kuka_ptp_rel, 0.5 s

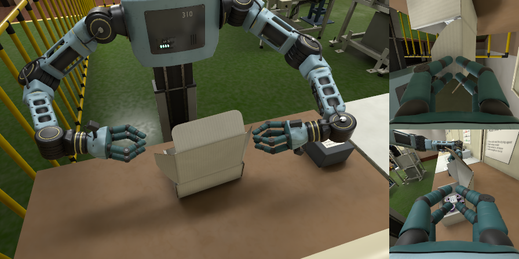R joints 6 63 -16 103 139 -65 14, 429 -186 227, 10 97 -21, 97 -14 -19, 4, tips 18 -10 131, 19 10 131, -19 10 131, -19 -10 131. L joints 57 44 -69 61 -36 91 -17, 476 158 184, -33 -90 -28, 93 -36 5, 4, tips 18 10 131, 19 -10 131, -19 -10 131, -19 10 131. Torso joints 792. Base. Camera 882 -137 696, -69 16 -70, 26 96 -3

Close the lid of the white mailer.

R: PTP_REL {A1 23.46, A2 -17.99, A3 -14.45, A4 -26.36, A5 -11.24, A6 -22.02, A7 -16.82}
R: GRIP(4.3)
L: PTP_REL {A1 -0.25, A2 0.63, A3 0.06, A4 1.26, A5 0.03, A6 -0.58, A7 0.18}
